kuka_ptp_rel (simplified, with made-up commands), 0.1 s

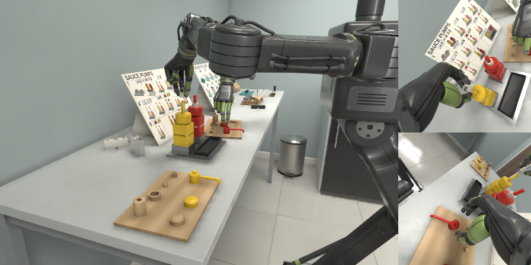R joints 78 58 -87 98 114 -62 -62, 440 -203 77, 0 0 -100, -3 100 0, 49, tips 15 15 124, 24 79 125, 6 79 125, -10 40 66, -21 39 59. L joints 92 33 -80 95 78 -67 23, 542 50 222, 0 0 -100, -76 65 0, 16, tips 16 -31 124, 24 -62 126, 6 -62 125, -10 -43 56, -22 -41 51. Torso joints 451. Base. Camera 232 896 372, 27 -91 -31, -96 -29 0

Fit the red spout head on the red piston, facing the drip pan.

R: PTP_REL {A1 -0.72, A2 -0.17, A3 -0.09, A4 -0.32, A5 -0.26, A6 0.52, A7 -0.47}
R: GRIP(49.1)
R: SET_middle({middle_x 0.0, middle_y -1.1, middle_z 0.0})
L: PTP_REL {A1 -0.20, A2 0.03, A3 -0.07, A4 0.07, A5 -0.19, A6 0.16, A7 0.05}
L: GRIP(1.7)
